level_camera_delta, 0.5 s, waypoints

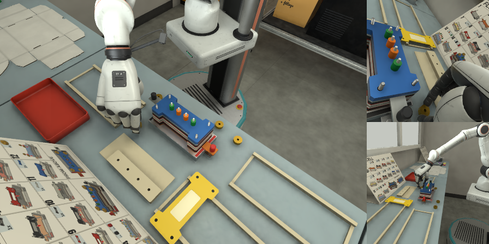R -128 540 375, 0 100 0, 6 0 -100, 8, tips 22 46 176, 22 88 178, 10 64 89, -14 61 79, -31 60 72. Base. Camera 561, 2 82 58, 100 -2 0

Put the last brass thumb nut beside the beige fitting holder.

R500501500500500500509t500491500i500508500m500499502r500499502l500499502 B500500500
